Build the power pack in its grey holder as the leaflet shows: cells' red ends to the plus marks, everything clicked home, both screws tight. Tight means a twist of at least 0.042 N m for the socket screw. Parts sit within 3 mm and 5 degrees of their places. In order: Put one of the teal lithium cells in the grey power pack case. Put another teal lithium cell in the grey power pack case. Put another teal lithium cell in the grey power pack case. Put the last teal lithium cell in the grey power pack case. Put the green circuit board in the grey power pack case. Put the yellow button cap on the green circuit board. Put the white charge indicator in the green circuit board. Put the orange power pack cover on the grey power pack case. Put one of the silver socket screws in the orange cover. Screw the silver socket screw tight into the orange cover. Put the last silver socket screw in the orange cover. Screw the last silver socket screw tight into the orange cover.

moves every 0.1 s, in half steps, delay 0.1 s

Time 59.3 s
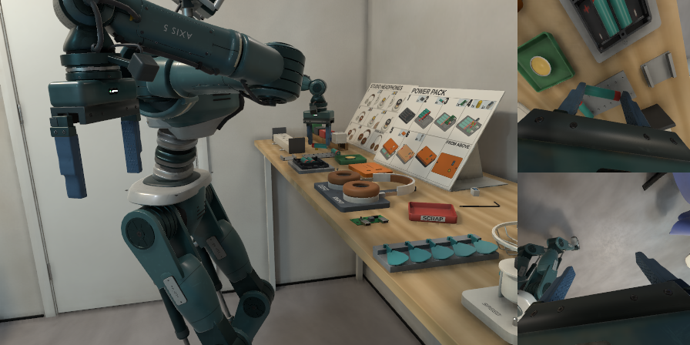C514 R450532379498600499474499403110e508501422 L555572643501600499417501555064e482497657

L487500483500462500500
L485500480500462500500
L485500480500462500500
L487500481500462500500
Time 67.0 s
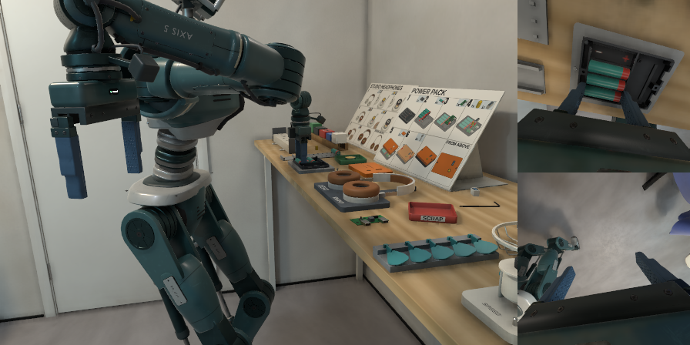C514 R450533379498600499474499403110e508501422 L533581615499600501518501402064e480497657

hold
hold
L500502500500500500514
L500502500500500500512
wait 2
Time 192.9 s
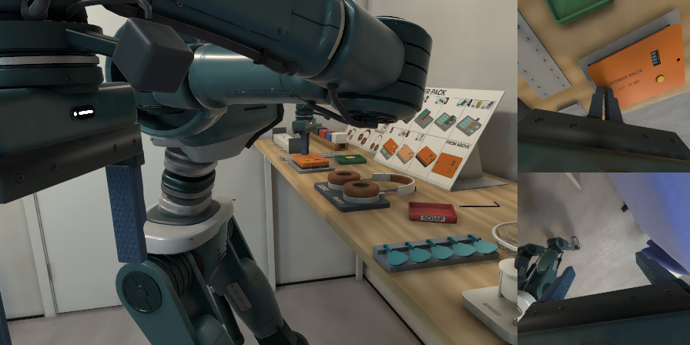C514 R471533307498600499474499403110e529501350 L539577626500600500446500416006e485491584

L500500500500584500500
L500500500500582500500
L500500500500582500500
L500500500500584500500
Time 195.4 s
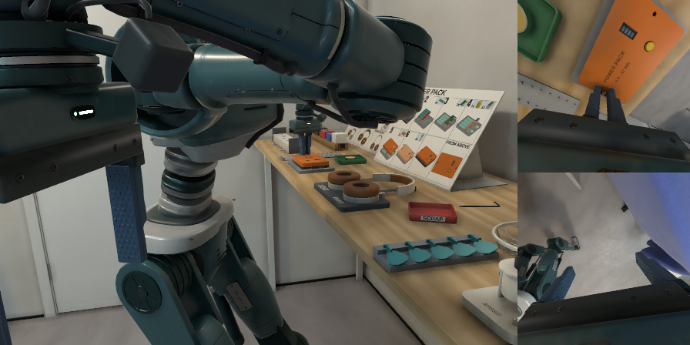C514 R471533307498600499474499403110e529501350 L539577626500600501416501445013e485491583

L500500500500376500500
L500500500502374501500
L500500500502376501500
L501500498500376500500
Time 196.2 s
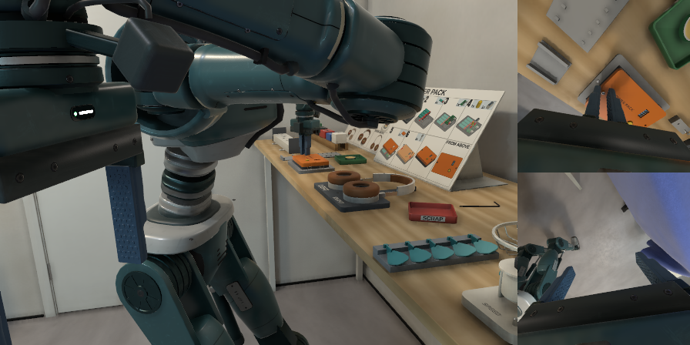C514 R471533307498600499474499403110e529501350 L538577626499600501564501423013e489486583

hold
hold
L497500501500500500500
hold
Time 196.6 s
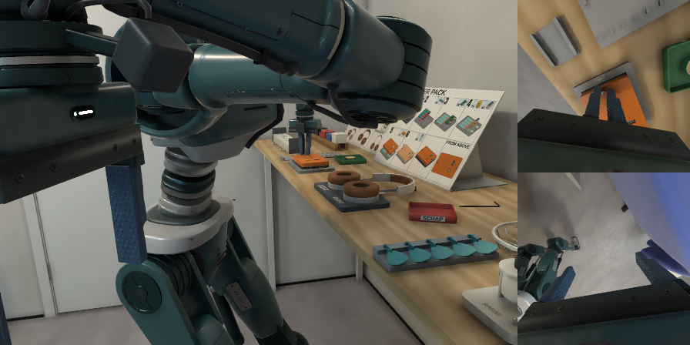C514 R471533307498600499474499403110e529501350 L538577625499600500587501451013e490485583

hold
hold
L500500500500500500496
hold
L500500500500500500497
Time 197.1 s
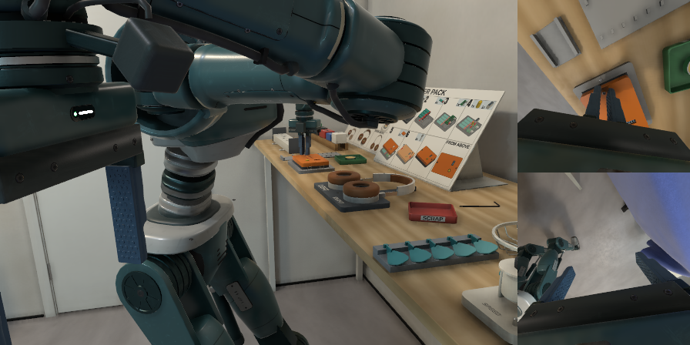C514 R471533307498600499474499403110e529501350 L537577625499600500587501451008e489485583

hold
L500500500
hold
hold
L500500500500500500505
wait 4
L500500500500516500500
L500500500500546500500
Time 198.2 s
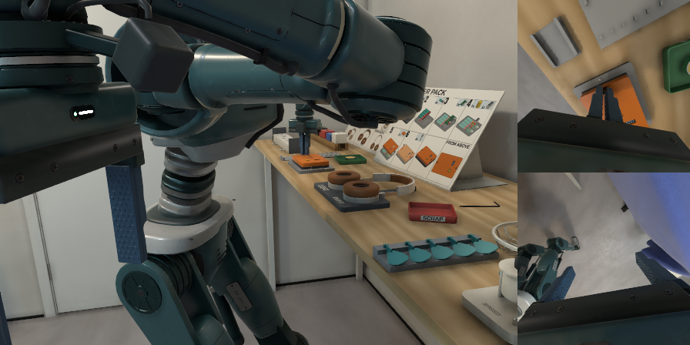C514 R471533307498600499474499403110e529501350 L538577625499600500587501451006e489485583

L500500500500572500500
L500500500500582500500
L500500500500584500500
L500500500500584500500
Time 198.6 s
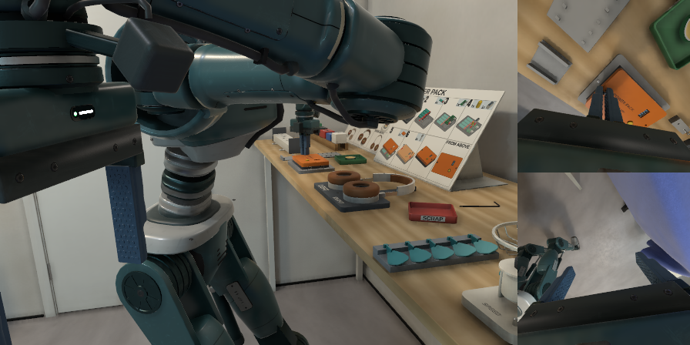C514 R471533307498600499474499403110e529501350 L538577626499600501558501419006e488486583

L500500500500582500500
L500500500500582500500
L500500500500582500500
L500500500500584500500
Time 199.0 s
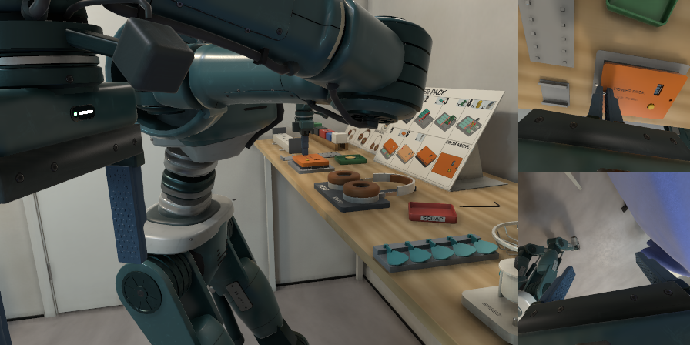C514 R471533307498600499474499403110e529501350 L538577626499600501510501401006e487488583

L500500500500584500500
L500500500500584500500
L500500500500582500500
L500500500499582502500
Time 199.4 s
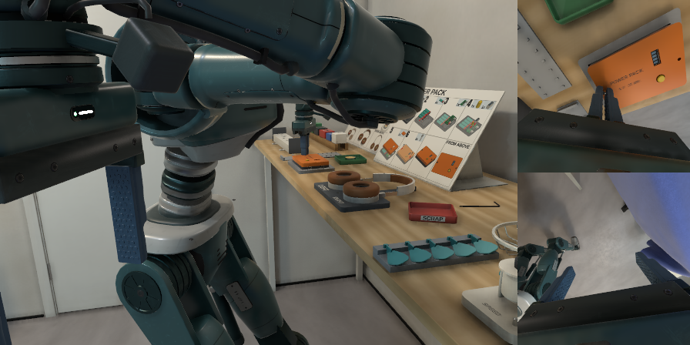C514 R471533307498600499474499403110e529501350 L539577626500600501445501416006e485490583

L500500500499584502500
L500500500498584499500
L500500500498584499500
L500500500500582500500
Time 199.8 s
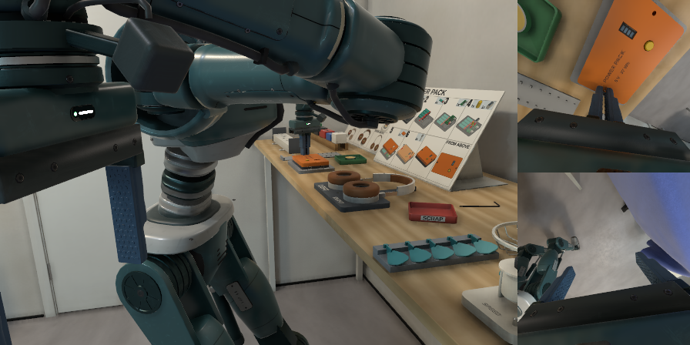C514 R471533307498600499474499403110e529501350 L539577626500600500408500462006e485491583

L500500500500582500500
L500500500500584500500
L500500500500582500500
L500500500500568500500
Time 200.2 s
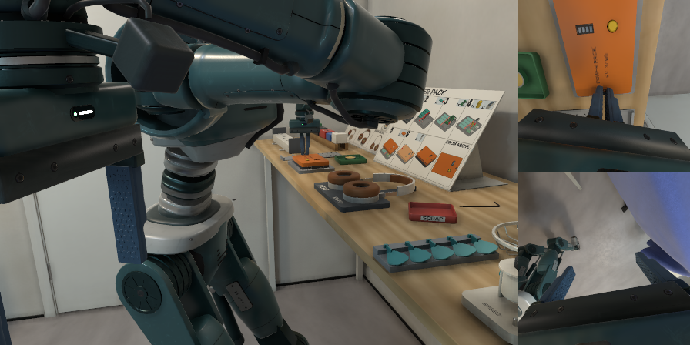C514 R471533307498600499474499403110e529501350 L539577625500600500402500520006e484493583

L500500500500538500500
hold
hold
L500500500500500500514
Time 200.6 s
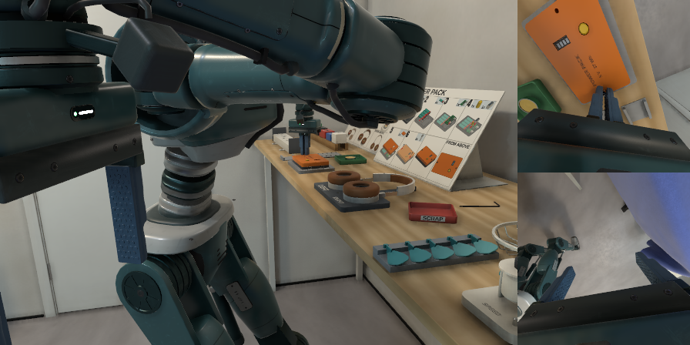C514 R471533307498600499474499403110e529501350 L539577625500600500413500550006e483493583

L500500500500500500507
hold
hold
hold
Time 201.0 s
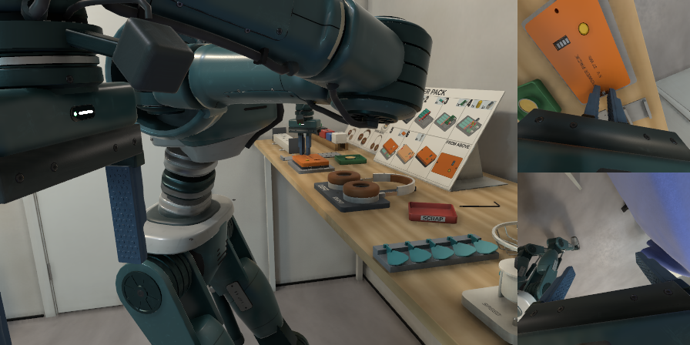C514 R471533307498600499474499403110e529501350 L539577625500600500413500550013e483493583

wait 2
L500500500500478500500
L500500500500430500500
L500500500500392500500
L500500500500378500500
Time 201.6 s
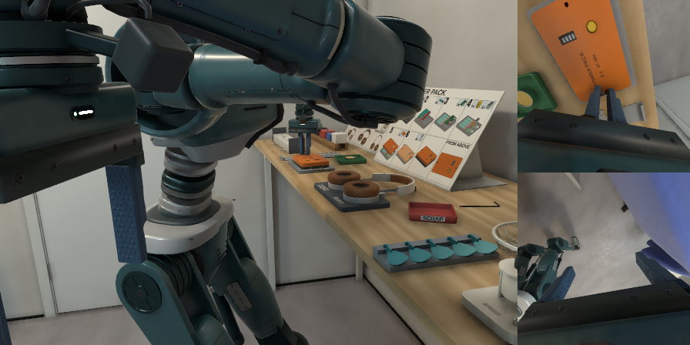C514 R471533307498600499474499403110e529501350 L539577625500600500408500539013e484493583

L500500500502376501500
L502500501502374501500
L502500501500374500500
L500500500500374500500
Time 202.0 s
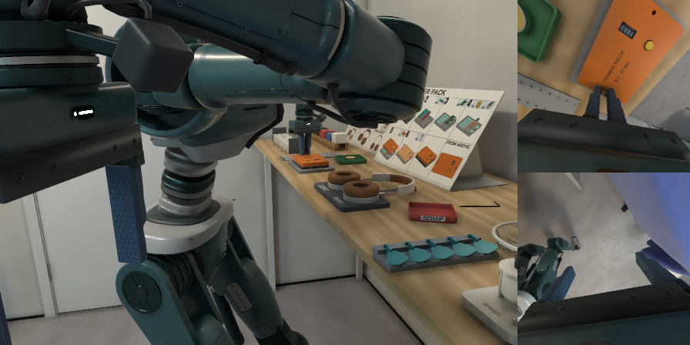C514 R471533307498600499474499403110e529501350 L539577626500600501416500446013e485490584

L498500499500376500500
L501500498500374500500
L500500500502374501500
L500500500502374501500
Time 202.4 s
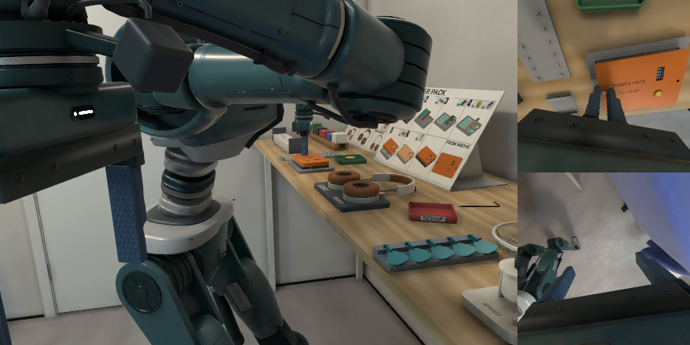C514 R471533307498600499474499403110e529501350 L538577626499600501480500402013e488487583

L500500500500376500500
L500500500501376498500
L500500500500396500500
L500500500500444500500
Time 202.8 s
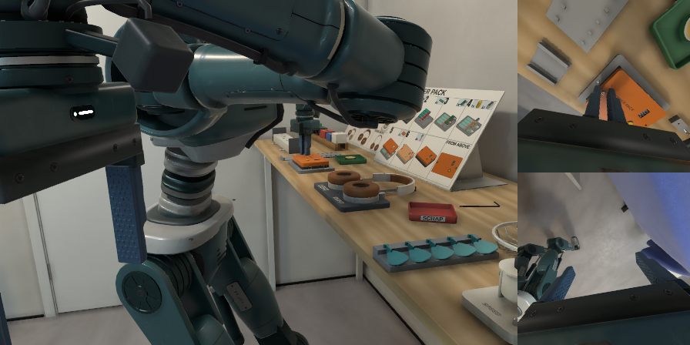C514 R471533307498600499474499403110e529501350 L538577626499600500572501430013e490484583

hold
L500500500500498500500
hold
hold
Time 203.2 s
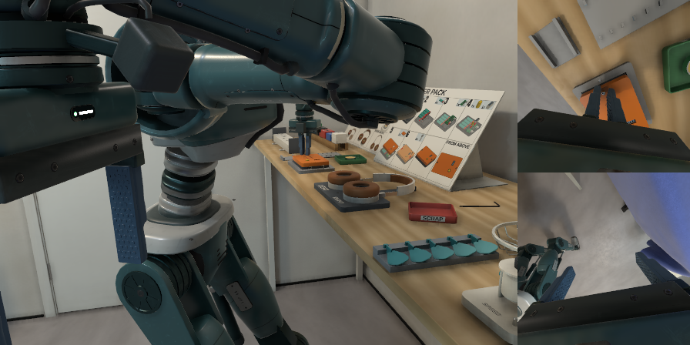C514 R471533307498600499474499403110e529501350 L538577625499600500587501450013e491484583

L500500500500502500496
hold
L500500500500500500497
hold
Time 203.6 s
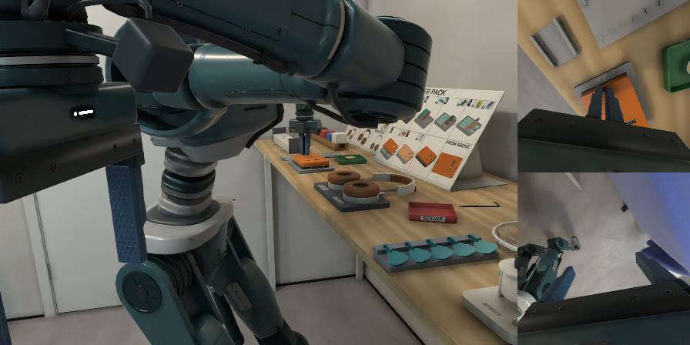C514 R471533307498600499474499403110e529501350 L538577625499600500587501450008e491484583

hold
hold
L500500500500500500497
hold
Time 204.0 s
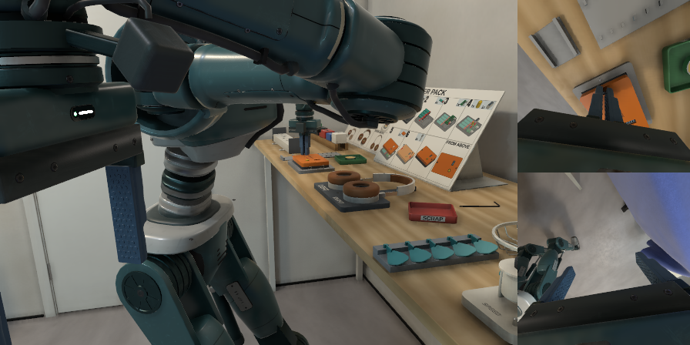C514 R471533307498600499474499403110e529501350 L538577625499600500587501450006e491484583

hold
L500500500500500500505
hold
hold
hold
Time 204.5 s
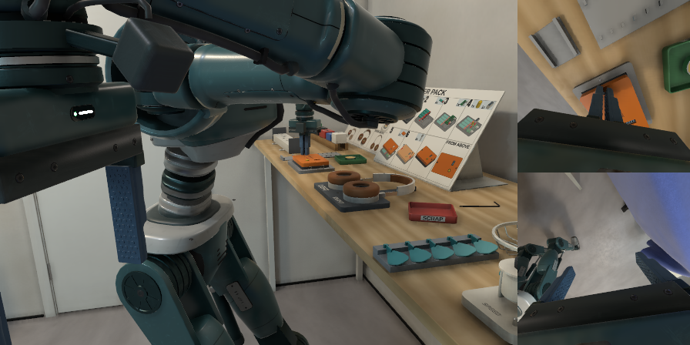C514 R471533307498600499474499403110e529501350 L538577625499600500587501450006e491484583

hold
L500500500500510500500
L500500500500532500500
L500500500500550500500
L500500500500546500500
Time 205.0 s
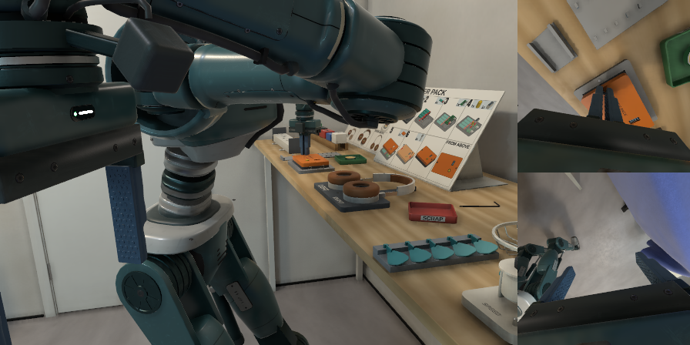C514 R471533307498600499474499403110e529501350 L538577626499600500579501438006e491484583

L500500500500524500500
hold
hold
L500500500500500500514
L500500500500500500507
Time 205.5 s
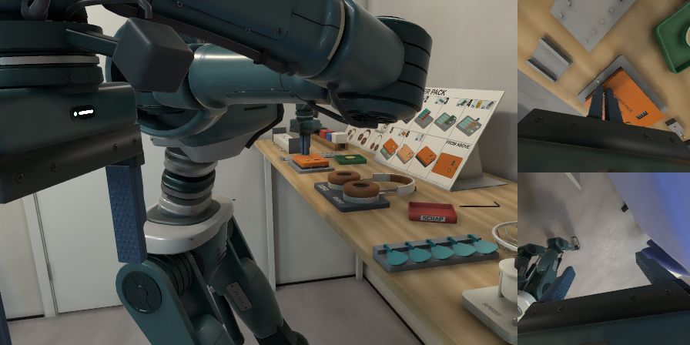C514 R471533307498600499474499403110e529501350 L538577626499600500568501427006e490485583

hold
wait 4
L500500500500500500496
hold
L500500500500500500496
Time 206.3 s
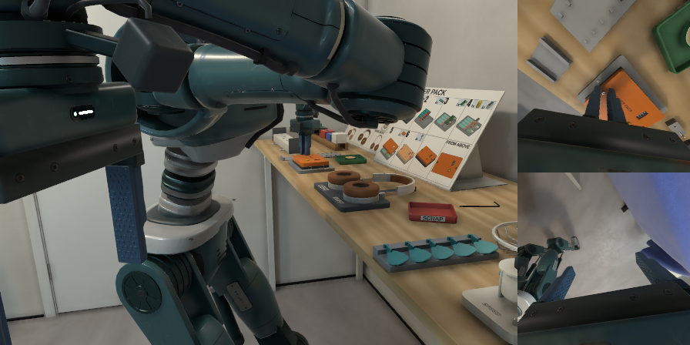C514 R471533307498600499474499403110e529501350 L538577626499600500568501427013e490485583

L500500500500500500497
hold
hold
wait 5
L500500500500506500500
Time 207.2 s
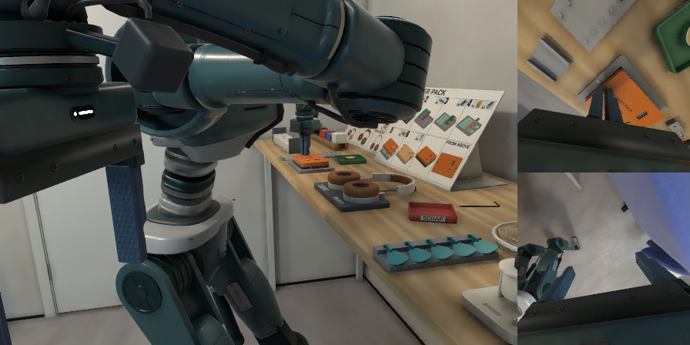C514 R471533307498600499474499403110e529501350 L538577626499600500568501427006e490485583

L500500500500518500500
L500500500500528500500
L500500500500532500500
L500500500500532500500
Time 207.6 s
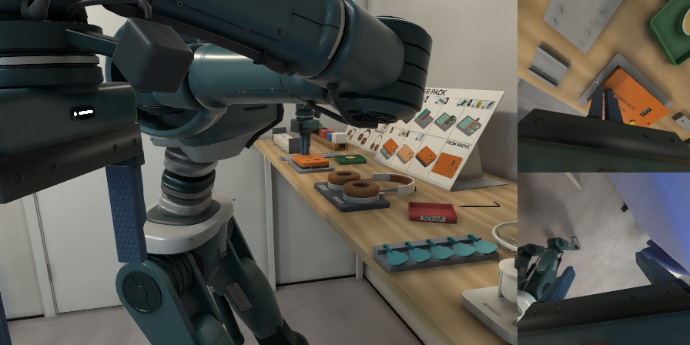C514 R471533307498600499474499403110e529501350 L538577626499600501557501418006e490485583

L500500500500532500500
L500500500500532500500
L500500500498532499500
L500500500498532499500
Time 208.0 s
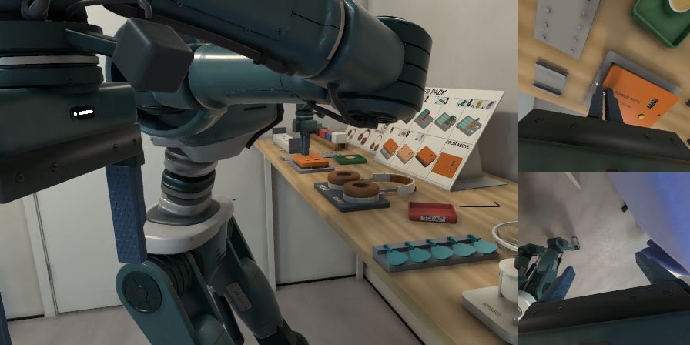C514 R471533307498600499474499403110e529501350 L538577626499600501536501407006e489486583

L500500500500532500500
L500500500500532500500
L500500500500532500500
L500500500500532500500
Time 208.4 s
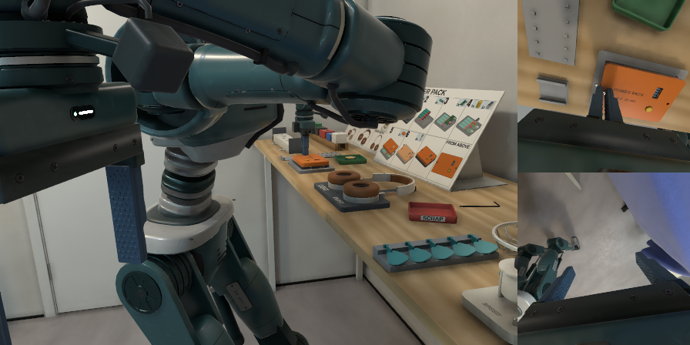C514 R471533307498600499474499403110e529501350 L538577626499600500514500401006e488486583

L500500500500532500500
L500500500500532500500
L500500500500532500500
L500500500500532500500
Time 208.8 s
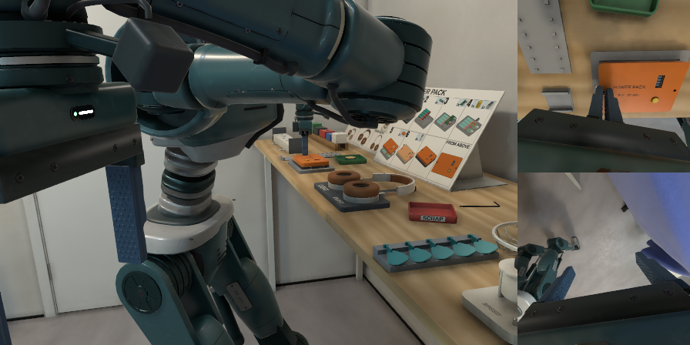C514 R471533307498600499474499403110e529501350 L538577626499600501491500400006e488487583

L500500500500532500500
L500500500500526500500
L500500500500514500500
hold
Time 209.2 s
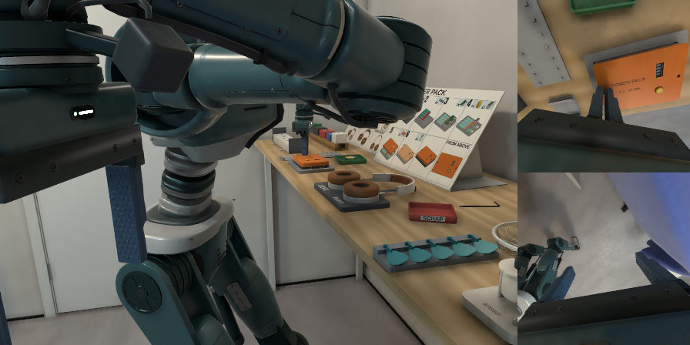C514 R471533307498600499474499403110e529501350 L539577626500600501471501404006e487488583

hold
L500500500500502500500
L500500500500528500500
L500500500500560500500
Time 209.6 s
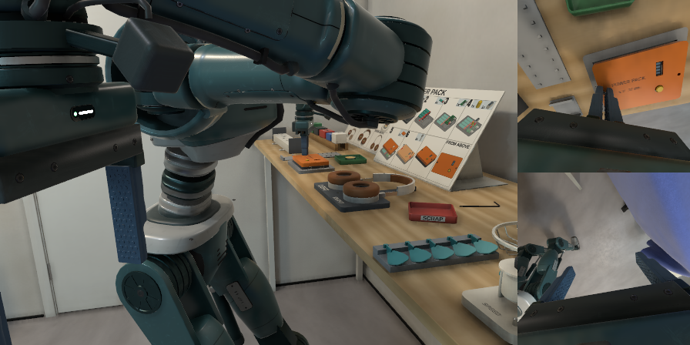C514 R471533307498600499474499403110e529501350 L539577626500600501468501405006e487488583

L500500500498578499500
L498500499498580499500
L498500499500580500500
L500500500500580500500
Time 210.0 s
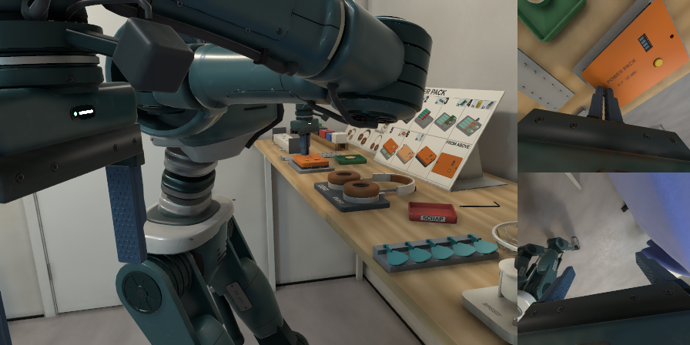C514 R471533307498600499474499403110e529501350 L539577626500600500428500430006e486489584

L500500500500582500500
L500500500500582500500
L500500500500490500500
hold
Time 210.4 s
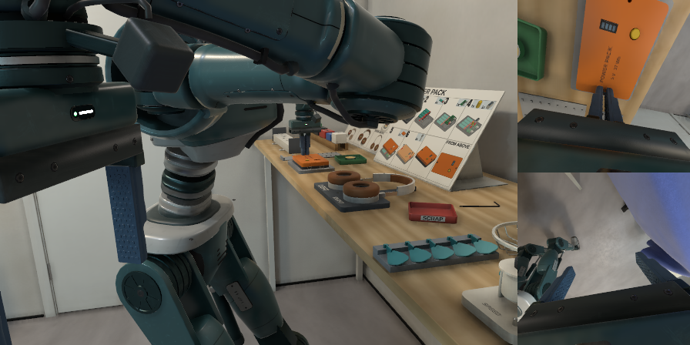C514 R471533307498600499474499403110e529501350 L539577626500600500402500481006e485491584

hold
hold
hold
L500500500500500500514
L500500500500500500507
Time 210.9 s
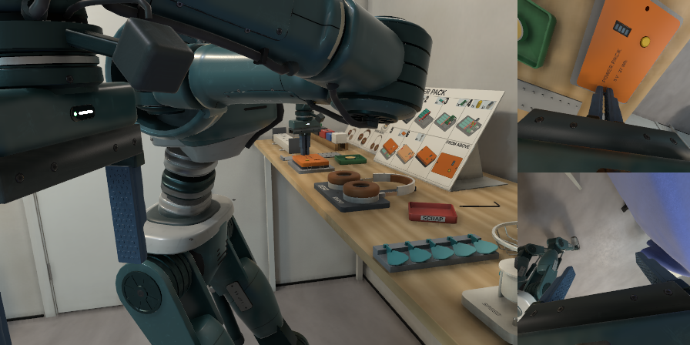C514 R471533307498600499474499403110e529501350 L539577626500600500407500463006e485490584

hold
hold
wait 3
L500500500500482500500
L500500500500446500500
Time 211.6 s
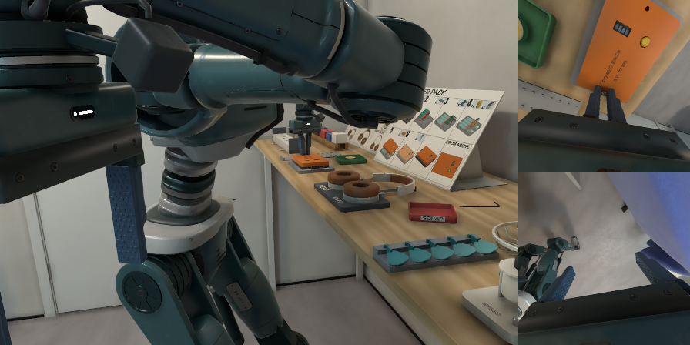C514 R471533307498600499474499403110e529501350 L539577626500600500407500463013e485490584

L502500501500416500500
L502500501500422500500
L500500500500458500500
hold
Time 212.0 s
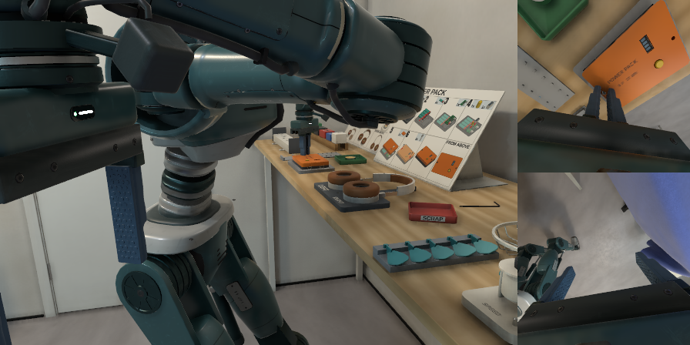C514 R471533307498600499474499403110e529501350 L539577626500600500434500425013e486489584

L500500500500498500500
hold
hold
L500500500500500500487
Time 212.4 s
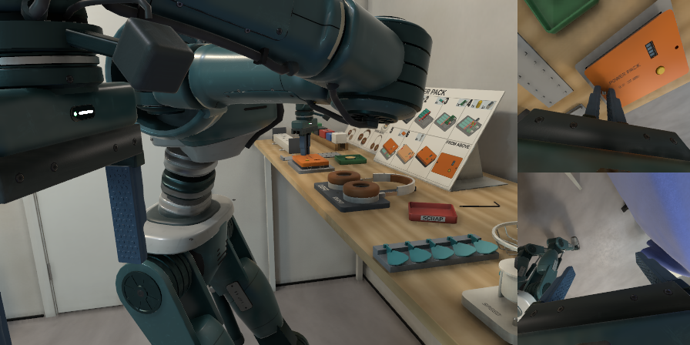C514 R471533307498600499474499403110e529501350 L539577626500600500439500421013e487489584

hold
hold
hold
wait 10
L500500500500506500500
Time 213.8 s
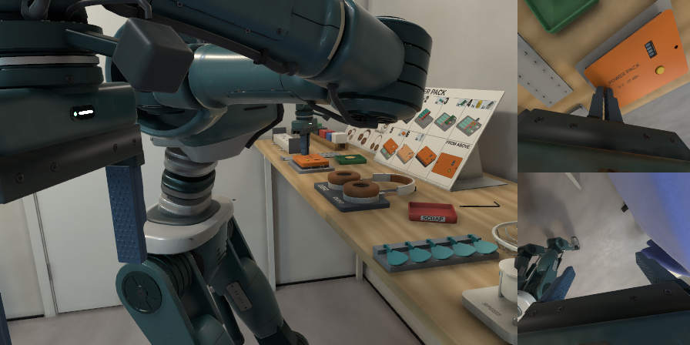C514 R471533307498600499474499403110e529501350 L539577626500600500439500421005e487489584

L500500500500514500500
L500500500500520500500
L500500500500522500500
L500500500500522500500
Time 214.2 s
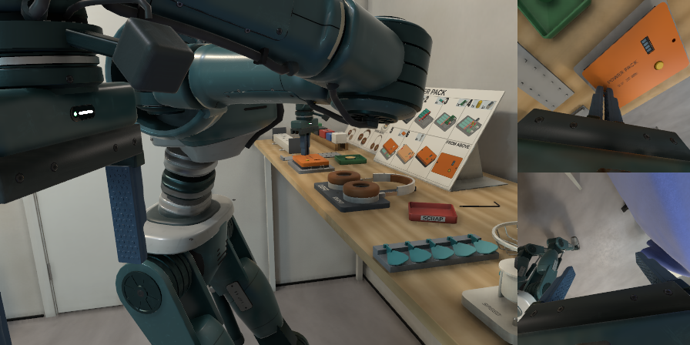C514 R471533307498600499474499403110e529501350 L539577626500600500432500427005e486489584

L500500500500522500500
L498500499500522500500
L498500499500522500500
L500500500500522500500
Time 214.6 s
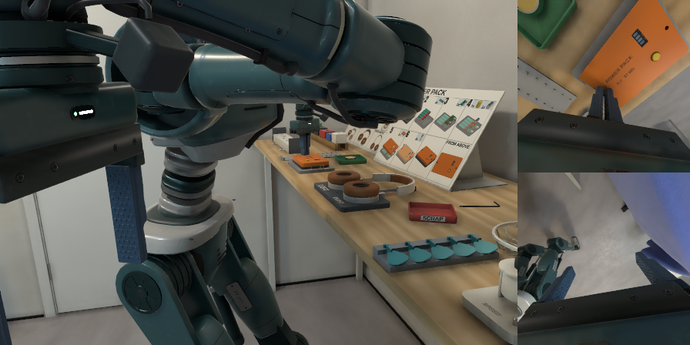C514 R471533307498600499474499403110e529501350 L539577626500600500420500440005e486489584

L500500500500524500500
L500500500500524500500
L500500500500522500500
L500500500500522500500
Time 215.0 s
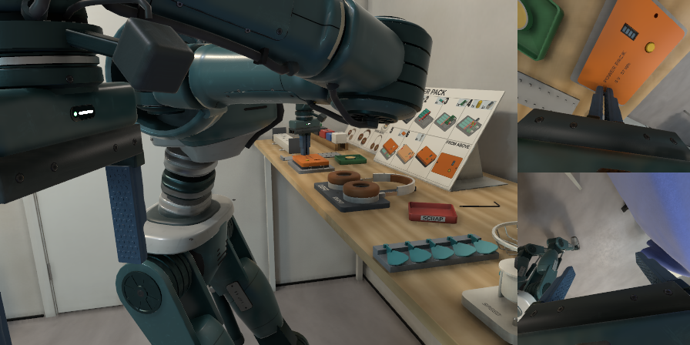C514 R471533307498600499474499403110e529501350 L539577626500600500412500452005e486490584

L500500500500522500500
L500500500500522500500
L500500500500522500500
L500500500500522500500
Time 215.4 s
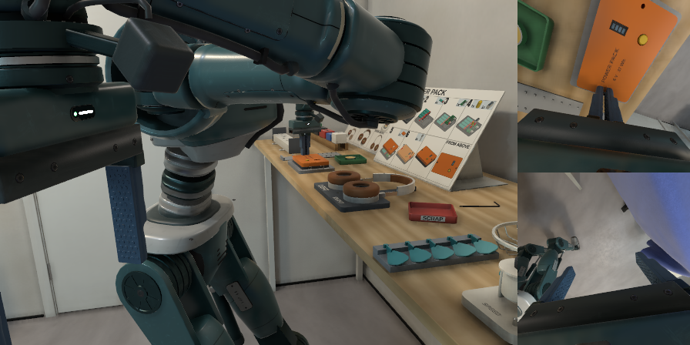C514 R471533307498600499474499403110e529501350 L539577626500600500405500469005e485490584

L500500500500522500500
L500500500500522500500
L500500500500522500500
L500500500500522500500
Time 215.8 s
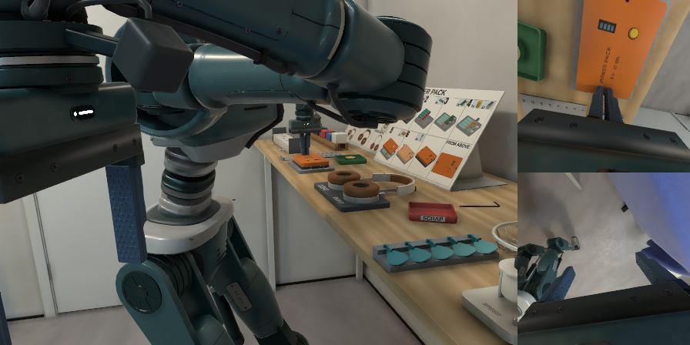C514 R471533307498600499474499403110e529501350 L539577626500600500402500483005e485491584

L500500500500522500500
L500500500500522500500
L500500500500522500500
L500500500500518500500
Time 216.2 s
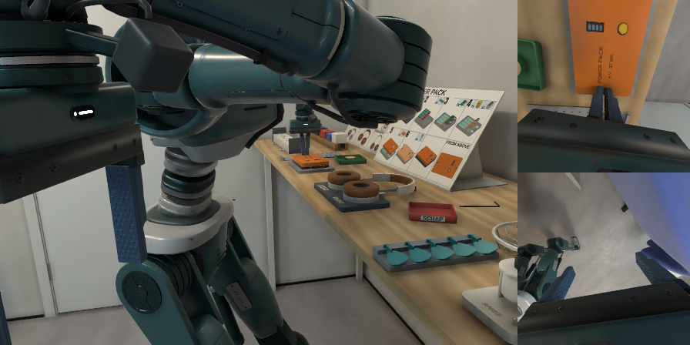C514 R471533307498600499474499403110e529501350 L539577626500600500400500501005e485491584

L500500500500510500500
hold
hold
L500500500500500500515
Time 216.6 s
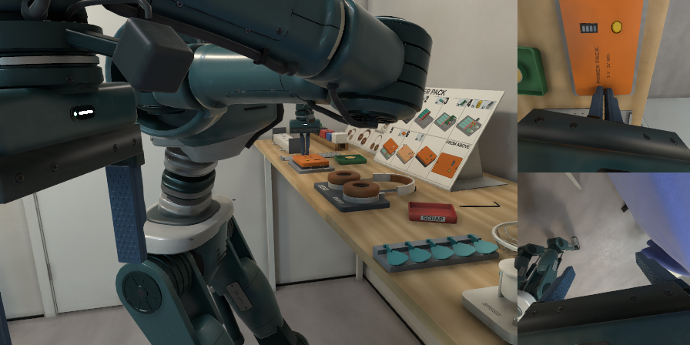C514 R471533307498600499474499403110e529501350 L539577625500600500400500507005e485491584

L500500500500500500507
hold
hold
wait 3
L500500500500478500500
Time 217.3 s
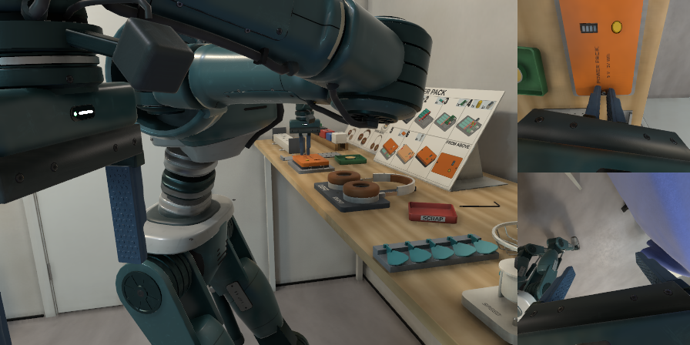C514 R471533307498600499474499403110e529501350 L539577625500600500400500507012e485491584

L500500500500430500500
L500500500500392500500
L499500502502376501500
L499500502502374501500
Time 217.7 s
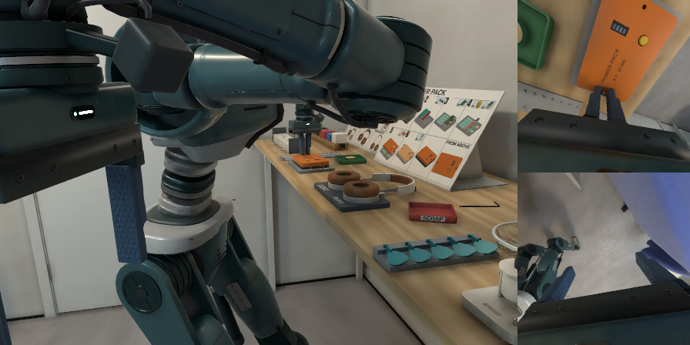C514 R471533307498600499474499403110e529501350 L539577626500600500406500465012e485490583

L500500500500374500500
L501500498500374500500
L502500501502374501500
L500500500502374501500
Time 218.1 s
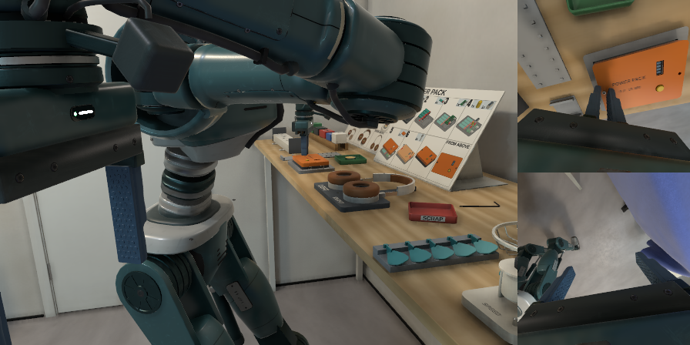C514 R471533307498600499474499403110e529501350 L538577626499600501480501402012e488487583

L500500500500374500500
L500500500500374500500
L500500500500374500500
L500500500502372501500
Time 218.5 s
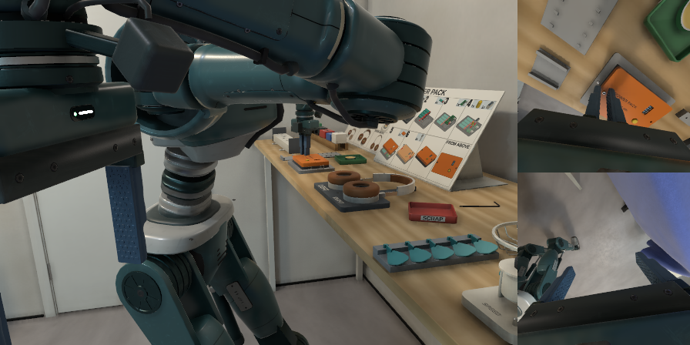C514 R471533307498600499474499403110e529501350 L538577626498600500564501423012e490484583

L500500500502374501500
L500500500500396500500
L500500500500444500500
L500500500500482500500
